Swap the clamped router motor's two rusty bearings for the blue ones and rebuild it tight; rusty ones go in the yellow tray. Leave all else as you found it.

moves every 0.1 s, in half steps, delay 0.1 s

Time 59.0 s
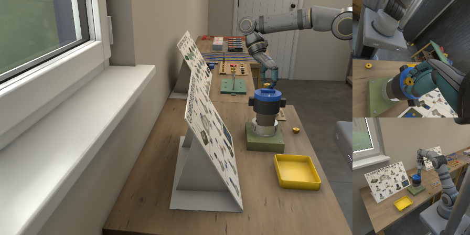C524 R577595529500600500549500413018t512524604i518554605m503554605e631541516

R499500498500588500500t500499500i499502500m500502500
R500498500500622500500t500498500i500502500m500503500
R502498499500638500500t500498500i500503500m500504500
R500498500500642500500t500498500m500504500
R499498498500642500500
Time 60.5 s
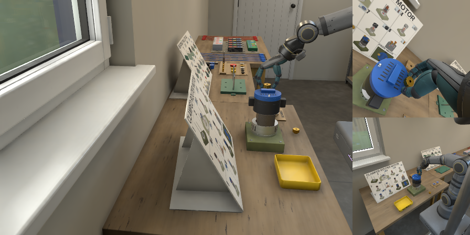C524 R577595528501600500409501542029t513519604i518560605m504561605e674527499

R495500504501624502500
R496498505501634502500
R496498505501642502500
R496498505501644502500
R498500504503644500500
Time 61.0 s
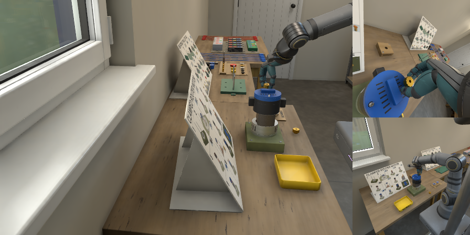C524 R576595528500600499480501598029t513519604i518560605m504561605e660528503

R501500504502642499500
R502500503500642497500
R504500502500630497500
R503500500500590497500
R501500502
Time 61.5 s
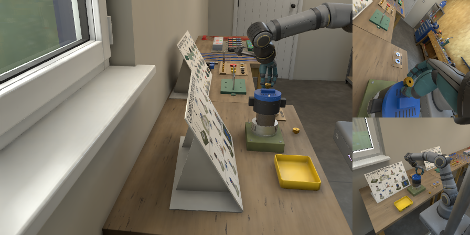C524 R576595529499600499576501565029t513519604i518560605m504561605e636537513

hold
hold
hold
Rt500502501i500497500m500496500
R501500502500496500500t500504501i500495500m500495500
Rt500504500i500495500m500494500
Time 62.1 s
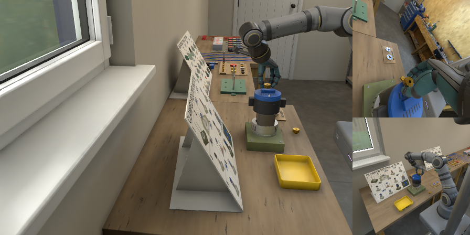C524 R576595529500600500587500549028t513519604i518559605m504560606e632540514

R501500502500494500500t500506500i500495500m500494500
R498498501500492500500t500503500i500499500m500494500
R498498501500482500500t500504499i500497499m500499499
R498500501500446500500t501511497i500492498m500497498
R499500498501404502500t501515495i499490497m500495497
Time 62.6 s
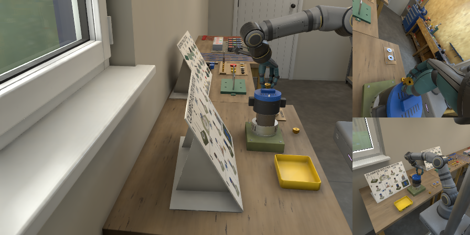C524 R576595529500600500584500554020t513523605i518555606m503554606e633539514

R499498498501374502500
R499498498500362500500t501514496i499490497m501493498
R500498500500360500500t501515496i500489497
R500498500500360500500t501517494i500487496m501492497
R500498497500360500500t501520493
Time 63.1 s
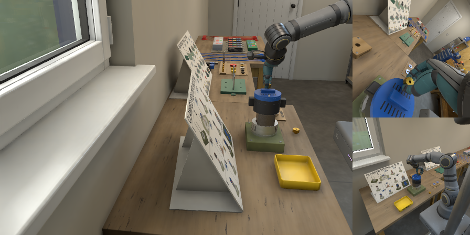C524 R576595528500600499514501599017t513524604i518554605m503554605e651530507

R500500497500360500500i499487496
R500498500501370502500i498487495
R500498500501380502500m500492497
R500498500500390503500
R500498500498394501500
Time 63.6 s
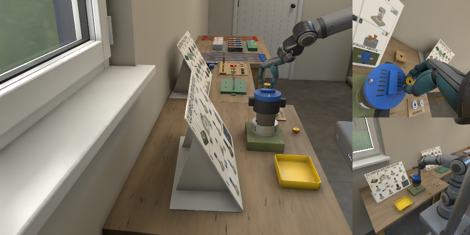C524 R576595528501600500429501571017t513525604i518554605m504554605e672527498

R500498503498396501500
R500498503498392501500
R500498503498384501500
R500498503498376501500
R498498501498368501500
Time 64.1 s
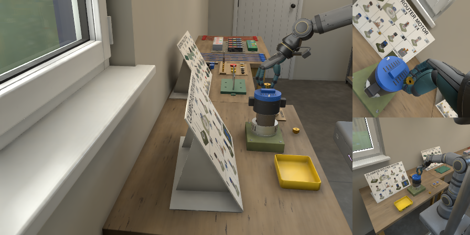C524 R577595528501600500401501490017t514525604i517554605m503554605e671527504

R498498501498362501500
R498498501498358501500
R498498501497358500500
R498498501497358500500t499519493i500486495
R498498501499358498500
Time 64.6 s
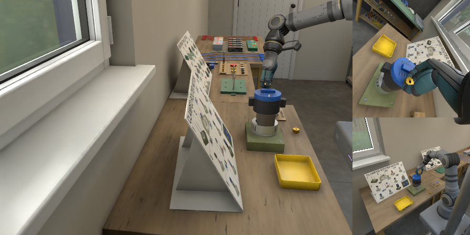C524 R577595528500600501456501410017t514525604i517554605m503554605e649531510

R498498501499358498500
R498498501498380497500
R498498501498424497500
hold
hold
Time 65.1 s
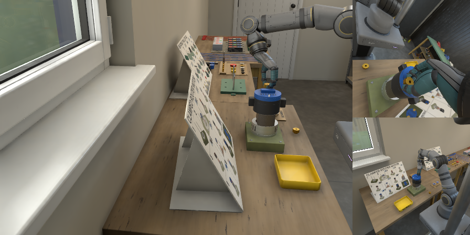C524 R577595529499600500541501409017t513524604i519554605m503554605e632541516

hold
hold
hold
R500498500500504500500t500516495i499489496m501493497
R500498500500514500500t500506499i499496499m500497499
R500498500500552500500t500499500i500501500m500501500
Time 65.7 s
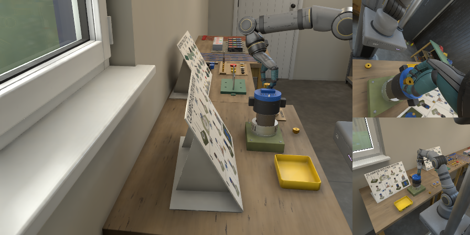C524 R577595529500600500548500412017t513524604i519554605m503554605e631541516

R499498498500596500500t500499500
R499498498500626500500t500499500i500502500m500502500
R500498500500638500500t500499500i500502500m500502500
R500498500500642500500t501496500i500505500m500506500
R500498500498642501500m500505500
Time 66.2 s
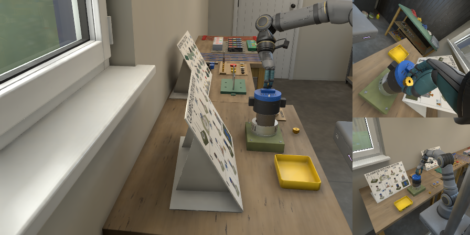C524 R577595528500600501473501404023t512521605i519557605m503557606e642534513

R500500500498642501500i499502500m500503500
R499500498498640501500t500499500
R498500501500634500500i499500500
R498498501500626500500
R496498501501618502500
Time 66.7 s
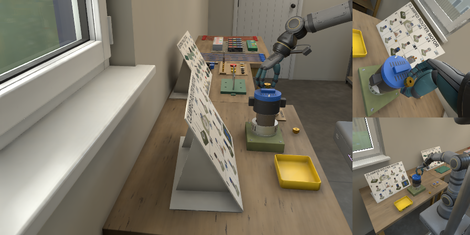C524 R577595528501600500403501474030t513518605i518560605m503561606e667527505

R496496501500612503500
R493496500500608503500
R496498501500608503500
R495500504501610502500
R495500504501618502500
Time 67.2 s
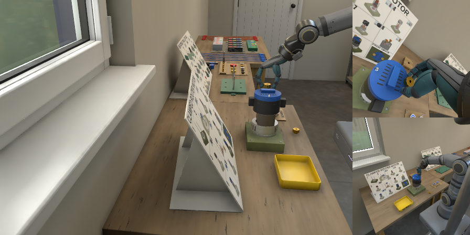C524 R577595528501600499416501554030t513518605i518560605m503561606e673527499

R496498505501628502500
R496498505501636502500
R496498505503642500500
R498498504503644500500
R500500503502644499500
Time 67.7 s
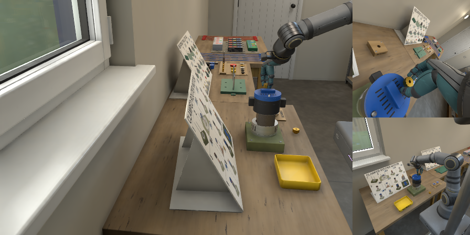C524 R576595528500600499497501600030t513518605i518560605m503561606e658528504

R501500504502642499500
R502502503500642497500
R502500503500620497500e422550532
R501500502500576497500
hold
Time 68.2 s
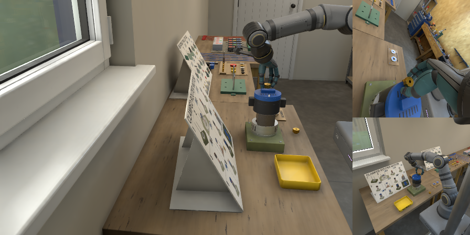C524 R576595529500600500583500556030t513518605i518560605m503561606e635538513

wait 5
R501500502
hold
hold
R501498502
hold
hold
R501500502500498500500t500503500i500498500m501497500
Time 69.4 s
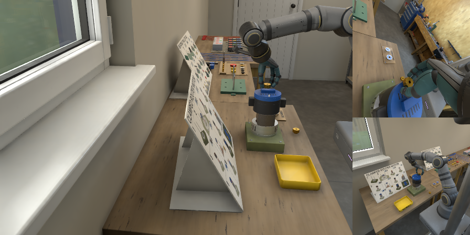C524 R576595529500600500587500549030t513518605i518560605m503561606e632540515

Rt500506500i500495500m501494500
R500500500500496500500
R498500501500494500500t500505500i500495500m500494500
R498500501500492500500t499500500i500495500m500494500
R500500500500482500500t500502499i500499499m500499499
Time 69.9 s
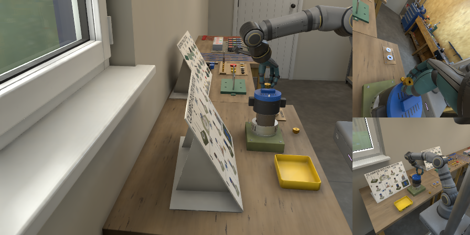C524 R576595529500600500586500552020t513522605i518555606m504555606e633539515

R500500500501446502500t500510497i500495498m500497498
R497500500501404502500t501518495i500491497m500495497
R499498498500374500500t501521493i499488496m500493497
R500498500500362500500t500514496i499492498m500495498
R500498500500360500500t500514496i500491498m500494498
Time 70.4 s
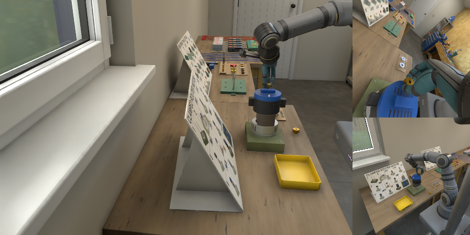C524 R576595529500600500544500590017t514524604i517554605m503554605e641534511

R502498499500360500500t500516495i500490497
R502498499500360500500t500518494i500488496m501493497
R502498499500360500500t500519493
R502498499501370502500
R503498500501380502500
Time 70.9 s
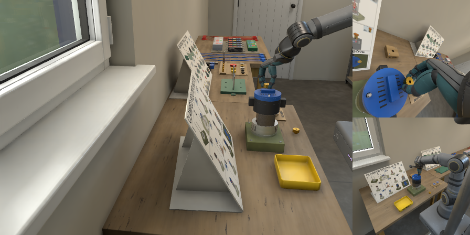C524 R576595528501600499444501583017t514525604i518554605m504555605e666527500

R501498502500390503500
R501498502500394503500
R500498503498396501500
R500498503498392501500t500517494i499486495m500491496
R500498503498386501500
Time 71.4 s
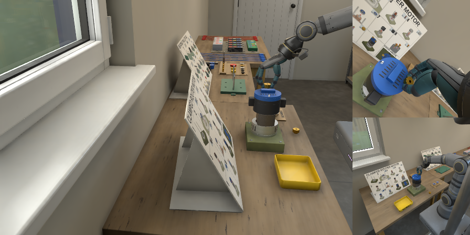C524 R577595528501600501401501515017t514525604i518555605m504555605e674527501

R500498503498378501500
R500498503498368501500
R500498503498362501500
R500498503497358500500
R500498503497358500500
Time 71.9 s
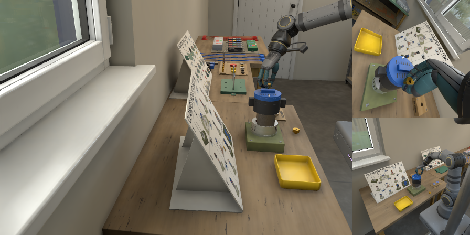C524 R577595528500600501430501428017t513525604i519554605m503555605e659528507

R500498503497358500500
R500498503497358500500
R500498503499358498500
R500498503498380497500
R498498501498424497500
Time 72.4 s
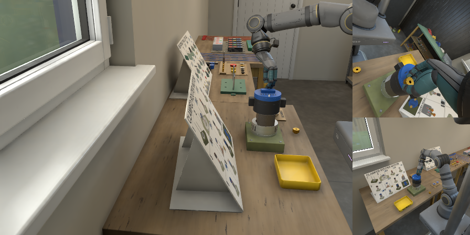C524 R577595529499600501528501404017t513525604i519554605m503555605e636537515

hold
Rt500516495i498489496m501493498
R500498500t500512496i498491497m501494498
hold
Rm500494498
Rt500510497i500493498m500495498
R500498500500504500500t500504499i500497499m500498499
R500498500500512500500t500499500i500501500m500501500
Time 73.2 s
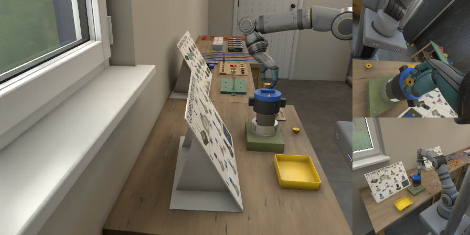C524 R577595529500600500549500413018t513524604i517554605m504555605e631541516

R500498500501550502500t500499500i500501500
R500498500501592502500t500499500i500502500m500502500
R500498500500624500500t500498500i500502500m500503500
R500498500500638500500t500497500i500503500m500504500
R500498500498642501500
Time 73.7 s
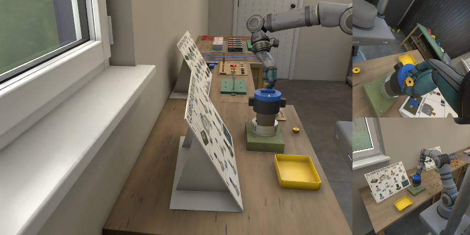C524 R577595529500600501507501400023t513521604i518557605m504557605e638536514

R502498499498642501500i500502500
R500498500498642501500
R499500498500640500500i500501500
R498500501500634500500
R497498500498626501500
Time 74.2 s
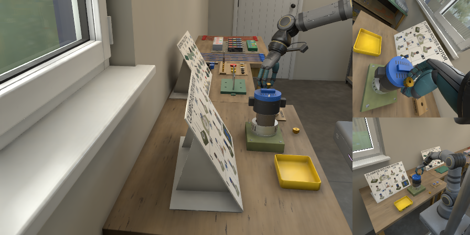C524 R577595528500600500422501437028t513519604i518559605m504560605e662527507

R496498501500618503500
R494498502500612503500
R494498502501608502500
R496498501501608502500
R497498502501612502500
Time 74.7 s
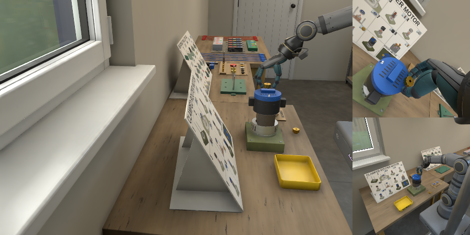C524 R577595528501600500405501530029t513519604i518560605m504560605e674527500

R495498504501618502500
R496498505501628502500
R496498505501636502500
R496498505501640502500
R496498505501642502500
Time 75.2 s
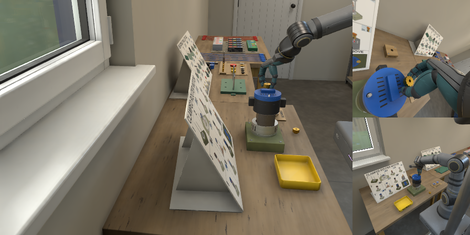C524 R577595528501600499464501593029t513519604i518560605m504560605e664527501

R498500504503642500500
R502500503502642499500
R502502503500642497500
R504500502500624497500
R501500502500580497500
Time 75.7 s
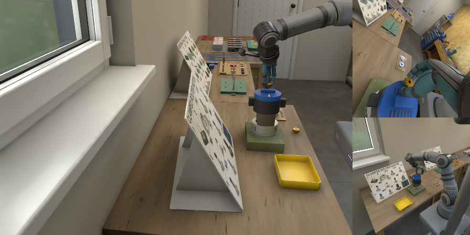C524 R576595529499600499564501577029t513519604i518560605m504560605e639535512

R501500502502538499500
hold
hold
hold
R501498502500498500500t500504500i500496500m500496500
R501498502500496500500m500495500
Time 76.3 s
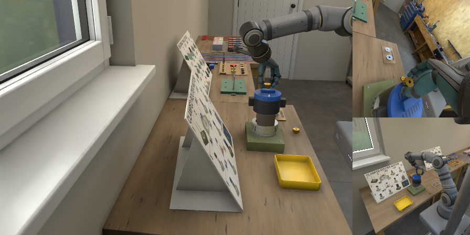C524 R576595529500600500587500549029t513519604i518560605m504560605e633539514

Rt500504500i500496500m500495500
R498500501500494500500t500499500i500496500m500495500
R498500501500492500500i500496500m500495500e505498506
R500500500500482500500t499500500i500499500m500499500
R500500500500444500500t500508499i500496499m500498499
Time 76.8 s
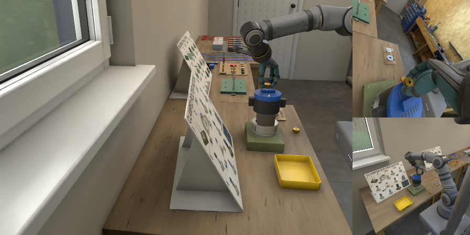C524 R576595529500600500585500552021t513520604i518555605m504554606e633539514

R497500500500404500500t501516496i500491497m500495497
R499498498500374500500t501520494i499488496m500493497
R499498498500362500500i499488496
R500498500500360500500t501518494i499487495m501492497
R502498499500360500500
